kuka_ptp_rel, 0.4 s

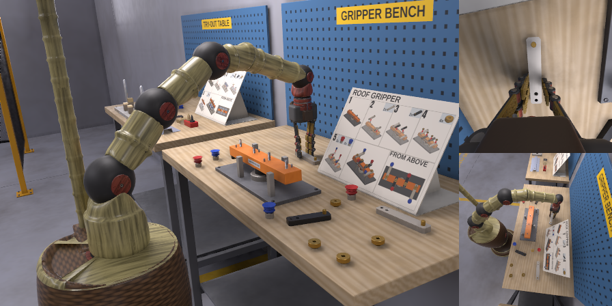R joints -16 47 5 58 0 70 114, 773 220 23, 0 0 -100, -99 13 0, 28. Torso joints 80. Base. Camera -117 -1114 521, 39 88 -29, 90 -43 -8

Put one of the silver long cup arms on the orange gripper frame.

PTP_REL {A1 0.00, A2 -0.54, A3 -0.75, A4 -0.62, A5 0.00, A6 1.88, A7 -0.01}
GRIP(16.3)
